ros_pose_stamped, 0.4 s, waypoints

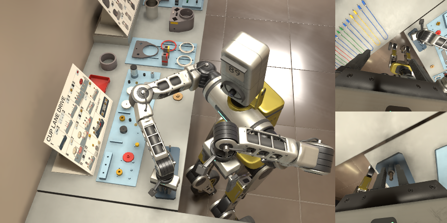R 401 31 46, 0 0 -100, 61 -79 0, 27. L 331 231 474, 0 0 -100, 0 -100 0, 110. Base. Camera 714 584 1482, -30 -50 -81, -85 52 -1
right_pose: {position: {x: 0.4009, y: 0.0313, z: 0.0461}, orientation: {x: 0.946, y: 0.324, z: 0.001, w: 0.001}}
right_gripper: {position: 0.0274}
left_pose: {position: {x: 0.3312, y: 0.2314, z: 0.4741}, orientation: {x: -1.000, y: 0.000, z: 0.000, w: 0.000}}
left_gripper: {position: 0.1100}
base: {forward: 0.0000, left: 0.0000, turn_left: 0.000}

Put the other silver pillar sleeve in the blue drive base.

right_pose: {position: {x: 0.4014, y: 0.0305, z: 0.0681}, orientation: {x: 0.946, y: 0.324, z: 0.000, w: 0.001}}
right_gripper: {position: 0.0314}
base: {forward: -0.0001, left: 0.0000, turn_left: 0.000}
